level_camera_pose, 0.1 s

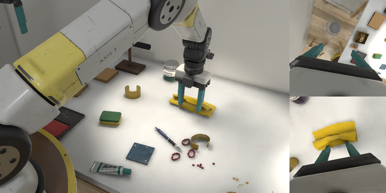R 161 613 800, 0 100 0, 82 0 -57, 61. L -487 379 953, 0 100 0, 95 0 -32, 110. Camera 1402, 0 58 81, 100 0 0
R540653450500600500582500443061 L378595488500600500595500468110

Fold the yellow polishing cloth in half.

R541653451
